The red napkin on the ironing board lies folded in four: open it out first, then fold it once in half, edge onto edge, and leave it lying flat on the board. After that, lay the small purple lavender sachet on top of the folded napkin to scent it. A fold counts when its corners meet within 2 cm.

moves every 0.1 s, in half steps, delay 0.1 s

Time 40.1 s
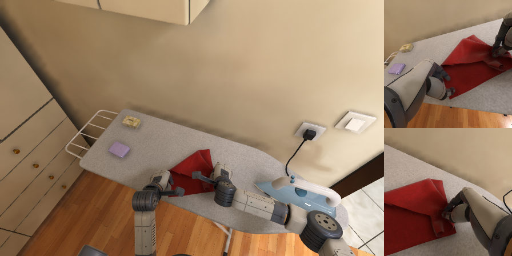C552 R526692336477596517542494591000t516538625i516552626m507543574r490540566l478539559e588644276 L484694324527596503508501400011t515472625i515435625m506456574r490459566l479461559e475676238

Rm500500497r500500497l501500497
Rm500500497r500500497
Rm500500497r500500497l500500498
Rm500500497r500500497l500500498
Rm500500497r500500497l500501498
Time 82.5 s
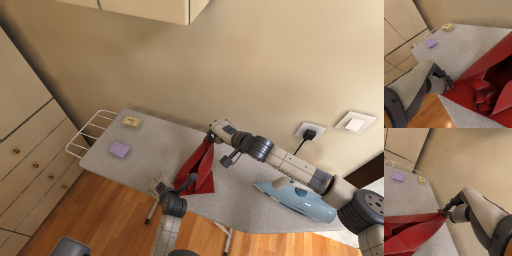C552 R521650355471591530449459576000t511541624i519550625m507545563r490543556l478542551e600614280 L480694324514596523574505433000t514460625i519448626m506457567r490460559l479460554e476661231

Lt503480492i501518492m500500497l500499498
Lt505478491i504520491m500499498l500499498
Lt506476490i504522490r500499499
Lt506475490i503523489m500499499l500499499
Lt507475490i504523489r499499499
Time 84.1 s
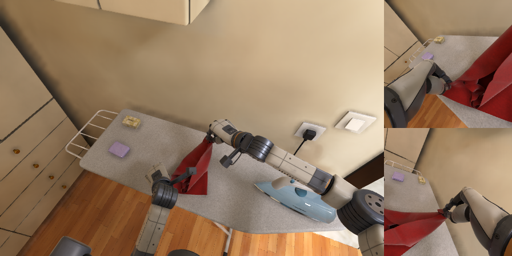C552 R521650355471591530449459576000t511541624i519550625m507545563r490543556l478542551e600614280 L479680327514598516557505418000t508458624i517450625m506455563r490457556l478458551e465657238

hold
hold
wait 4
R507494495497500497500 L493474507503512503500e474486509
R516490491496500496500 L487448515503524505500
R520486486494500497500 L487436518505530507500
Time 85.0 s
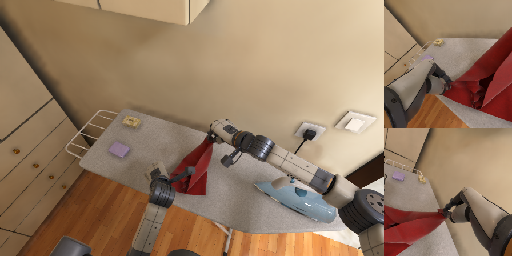C552 R522649354472592528449461576000t511541624i519550625m507545563r490543556l478542551e601613280 L478677328514598517552507415000t509458624i518450625m506455563r490457556l478458551e463656238

R523482486494500497500 L487430521507532507500
R526480483494500495500 L487428523507530507500
R530476481494500495500 L486428525507528507500
R536468478493500496500 L489424528510528507500
R538464475493500496500 L492426527512526505500
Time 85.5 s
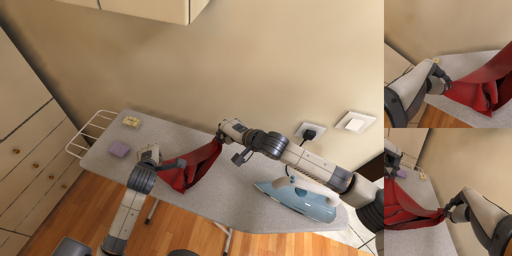C552 R530644349475594524448467578000t511541624i519550625m507545563r490543556l478542551e608609279 L474657335513597519526515405000t509458624i518450625m506455563r490457556l478458551e451648246

R535464475493500496500 L492432527510524504500
R531466477494500495500e529468488 L493436529510520504500
R529472480496500496500e526472489 L494444524507518504500
R525476484496500499500 L495452520507516504500
R519482488496500499500 L497464516507510501500
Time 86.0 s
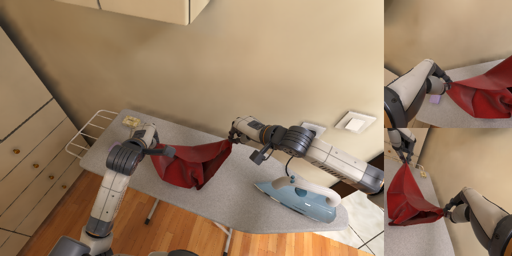C552 R539635343478596519447472580000t511542624i519550625m507545563r490543556l478542551e617602275 L472639342514596525505524403000t509458624i518450625m506455563r490457556l478458551e445639256

R514486491497500497500 L498472514506508500500
R508492497 L498484509
R501496499
hold
hold
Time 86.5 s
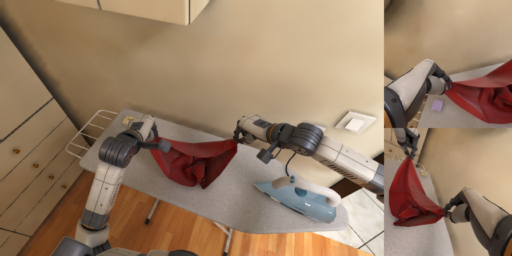C552 R542632341479596518447474581000t511542624i519550625m507545563r490543556l478542551e619599274 L472634345515595527500527404000t509458624i518450625m506455563r490457556l478458551e444637259

hold
hold
hold
hold
hold
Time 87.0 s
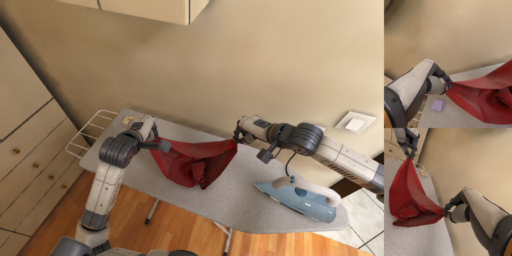C552 R541632341479596517447474581000t511542624i519550625m507545563r490543556l478542551e619599274 L472634345515595527500527404000t509458624i518450625m506455563r490457556l478458551e444637259

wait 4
R504476498 L498474511506504503500
R507450498 L494446522513508504500
R510432498500500497500 L493430529516512503500
R510428498 L495426533517512502500
R510426501503500497500 L496422537519508503500
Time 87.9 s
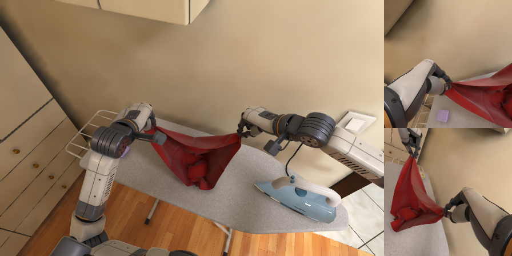C552 R543620341480596517446475581000t511542624i519550625m507545563r490543556l478542551e619595274 L471622350515593535493536407000t509458624i518450625m506455563r490457556l478458551e442632264

R510428504504500496500 L499424540520506505500
R509428508507500495500e491456495 L502426542520504505500e487444523
R509428514511500497500 L505426545520500505500t507487496i501512495
R512434519514500494500 L510432549520498505500t508485495i502514494
R516442525517502493500 L513438555521496503500t508482494i503516493
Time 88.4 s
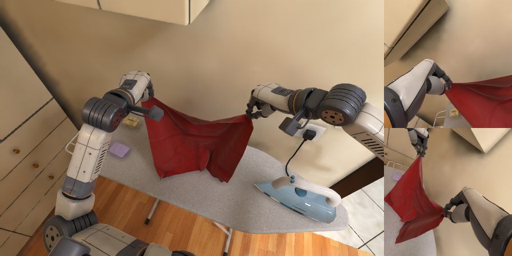C552 R546601344484596524445471579000t511542624i519550625m507545563r490543556l478542551e617584273 L471601363513586550488552415000t508458624i517450625m506455563r490457556l478458551e439618271

R518454537519502493500 L518452564521494500500t509480493i504518492
R520470550521502492500 L522468574521492500500t508478491i502520490
R525490562522504490500 L528490579521490500500t509476490i504522489
R528508571523506489500 L531508579520490499500
R525520568521506489500 L532520575515492498500e530426535
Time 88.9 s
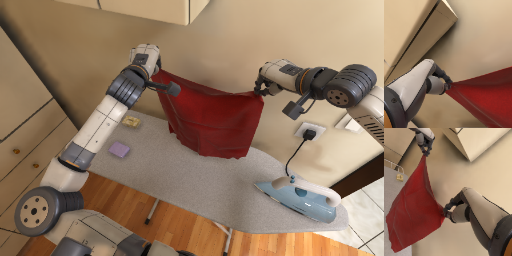C552 R552592357492591542445461574000t511542624i519550625m507545563r490543556l478542551e614581274 L476592383506575566493567426000t508457624i518451625m506455563r490457556l478458551e438596276

R523522561518506492500 L532526569514492496500
R520520553517506493500e488512508 L530528562513494498500
R518518546515504495500e491510508 L527522554513494498500
R513512536512504495500 L521518543510494498500
R510510528510502495500 L516514533507496498500
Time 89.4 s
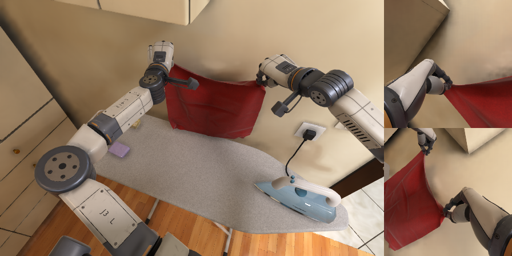C552 R558597373501583555445454570000t511542624i519550625m507545563r490543556l478542551e609585277 L483597401502566575498575434000t508457624i517451625m506455563r490457556l478458551e448582288

R505506515 L507508519504498498500t509480492i503519491
Lt508487496i502512496
Lt508489497i501510497
hold
R501500501500502500500 Lt507488497
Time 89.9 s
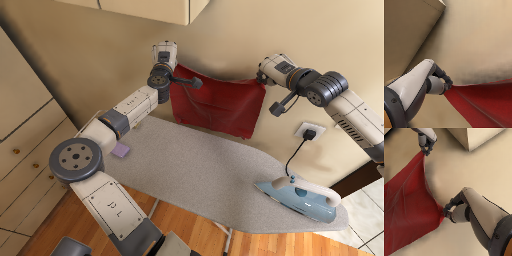C552 R559598376503582558445453569000t511542624i519550625m507545563r490543556l478542551e608586278 L484598404501564577499577436000t508458624i518451625m506455563r490457556l478458551e451582292

Lt508486497i502511496
hold
hold
hold
hold
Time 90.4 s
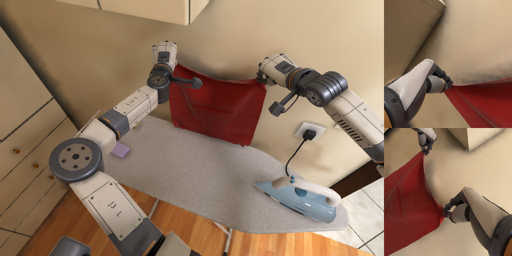C552 R559598376503582558445453569000t511542624i519550625m507545563r490543556l478542551e608586278 L484598404501564577499577436000t508457625i519451625m506455563r490457556l478458551e451582292

hold
hold
hold
hold
hold
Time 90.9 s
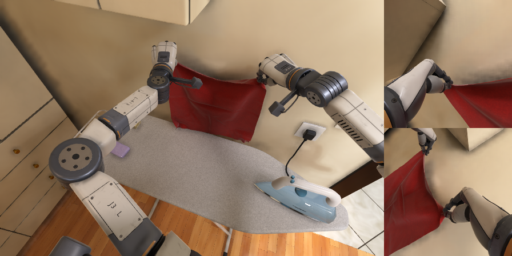C552 R559598376503582558445453569000t511542624i519550625m507545563r490543556l478542551e608586278 L484598404501564577499577436000t508457625i519451625m506455563r490457556l478458551e451582292

hold
hold
hold
hold
hold
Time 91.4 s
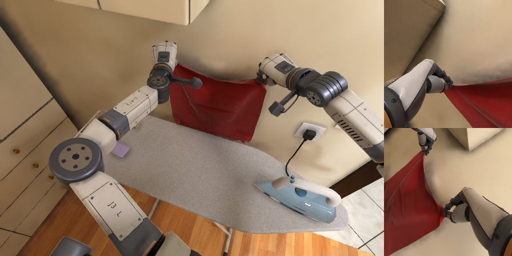C552 R559598376503582558445453569000t511542624i519550625m507545563r490543556l478542551e608586278 L484598404501564577499577436000t508457625i519451625m506455563r490457556l478458551e451582292

hold
hold
hold
hold
hold
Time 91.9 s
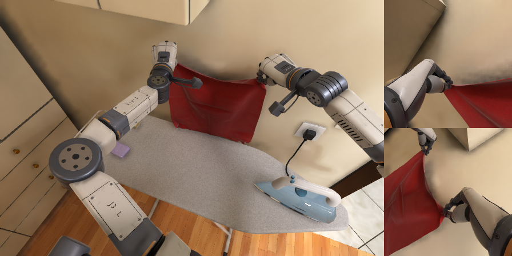C552 R559598376503582558445453569000t511542624i519550625m507545563r490543556l478542551e608586278 L484598404501564577499577436000t508457625i519451625m506455563r490457556l478458551e451582292

hold
hold
hold
hold
hold
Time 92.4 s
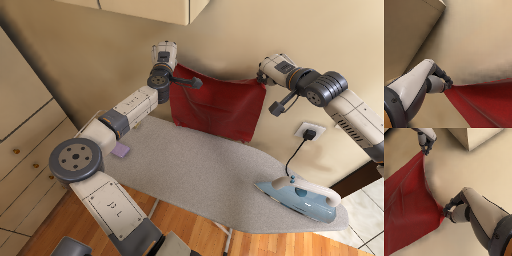C552 R559598376503582558445453569000t511542624i519550625m507545563r490543556l478542551e608586278 L484598404501564577499577436000t508457625i519451625m506455563r490457556l478458551e451582292

hold
hold
hold
hold
hold
hold
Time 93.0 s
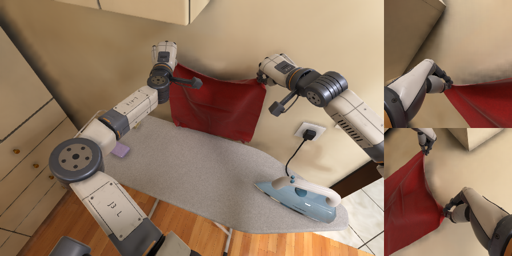C552 R559598376503582558445453569000t511542624i519550625m507545563r490543556l478542551e608586278 L484598404501564577499577436000t508457625i519451625m506455563r490457556l478458551e451582292

hold
hold
hold
hold
hold
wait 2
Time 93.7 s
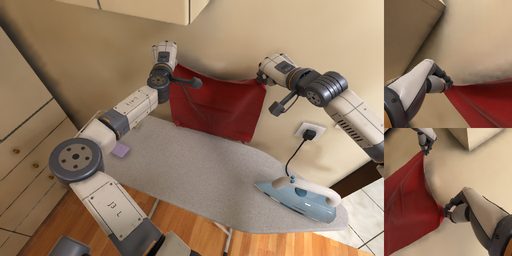C552 R559598376503582558445453569000t511542624i519550625m507545563r490543556l478542551e608586278 L484598404501564577499577436000t508457625i519451625m506455563r490457556l478458551e451582292

hold
R487506491496498502500 L483506492496502502500
R475514480492496506500 L465514485492502500500
R476524470486494506500 L467522473489504501500
R488532465485494505500 L481530464486504501500
R497536462483492507500 L492536461486504501500
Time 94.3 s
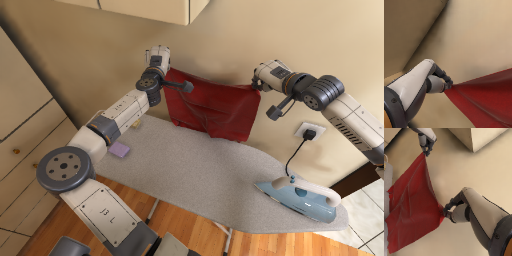C552 R555602371498586552444456571000t511542624i519550625m507545563r490543556l478542551e609587278 L478602399503569572497572431000t508457625i519451625m506455563r490457556l478458551e447584288

R498538460482492505500 L495538461486504501500t507485496i500512495
R495538461482492505500 L492538461486504501500t507487496i500511495
R496538459483494504500 L492536461486502501500t508485496i501512495
R498536460483494504500 L495536461487502502500
R498538460483492504500e519506490 L495536461487504502500
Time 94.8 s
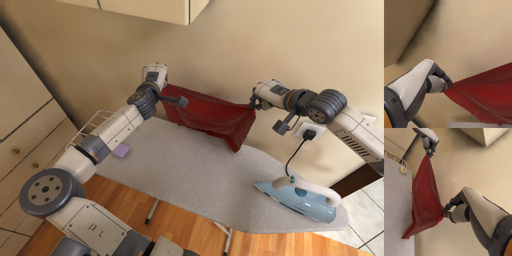C552 R554613359491592538441465573000t511542624i519550625m507545563r490543556l478542551e615592276 L477613388504578562495563422000t507457624i517450625m506455563r490457556l478458551e441590280

R497538462485492502500e519510490 L495536461486504501500
R497536462483494501500e514514494 L495536461486504501500
R497536462483494501500e515514492 L495534461487502502500t509484496i503515494
R498538460485494502500e515514492 L494536462487502502500t509486496i503513495
R497532465487494502500 L495532466489502503500t509484495i503514494
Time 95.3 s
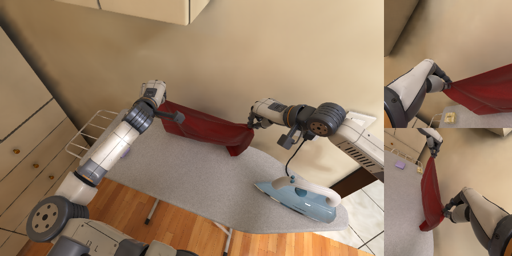C552 R553623348487597522437475574000t511542624i519550625m507545563r490543556l478542551e620595273 L476623376506585552492552415000t507457625i517451625m506454563r490457556l478458551e437606274

R497528470489494501500 L496530472490502502500t508485496i501512495
R498514485 L498514485494502500500t508484495i500512495
R501506496497500500500 Lt510485496i502511496
R500500500
Lt509485496
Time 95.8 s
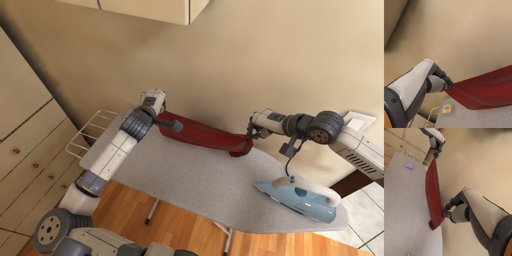C552 R552628343486598516435479573000t511542624i519550625m507545563r490543556l478542551e623598272 L476628371506588547490547413000t507457625i520454624m506455563r490457556l478458551e437614270

hold
hold
L500500500i498507497
hold
hold
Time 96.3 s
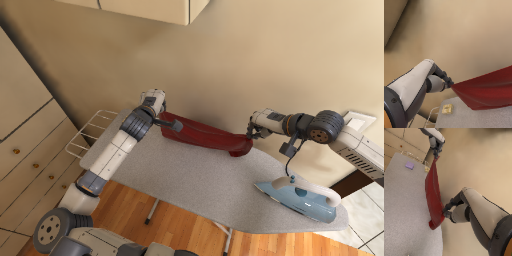C552 R552628343486598516436479573000t511542624i519550625m507545563r490543556l478542551e622598272 L476628371506588547490547413000t507455624i520456623m506454563r490457556l478458551e437614271

hold
hold
hold
hold
hold
